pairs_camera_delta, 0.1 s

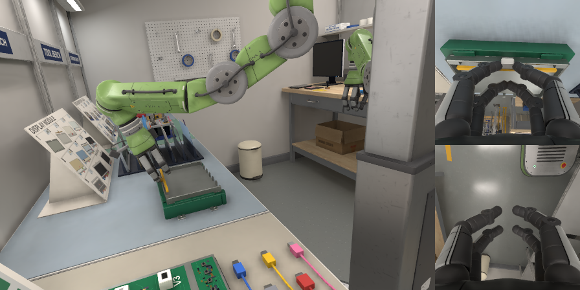R 571 -159 1069, 10 95 30, -86 24 -46, 15, tips 18 -16 147, 18 16 147, -18 16 147, -18 -16 147. L -166 84 769, 43 82 37, -32 -25 92, 14, tips 18 15 146, 18 -16 146, -18 -5 145, -18 5 145. Base. Camera 371, -10 -95 -30

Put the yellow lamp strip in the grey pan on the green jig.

R: position x=+0 y=+0 z=+0 grip=+1 thumb thumb_x=+0 thumb_y=+0 thumb_z=+0 index index_x=+0 index_y=+0 index_z=-1 middle middle_x=+0 middle_y=+0 middle_z=-1 ring ring_x=+0 ring_y=+0 ring_z=-1 | L: position x=-1 y=+2 z=+0 rotation rx=-0.2 ry=+1.2 rz=-3.7 grip=-14 thumb thumb_x=+0 thumb_y=-14 thumb_z=-7 index index_x=-2 index_y=+21 index_z=-9 middle middle_x=+0 middle_y=+19 middle_z=-11 ring ring_x=+0 ring_y=-19 ring_z=-11 | base forward=+0 left=+0 turn_left=+0.0
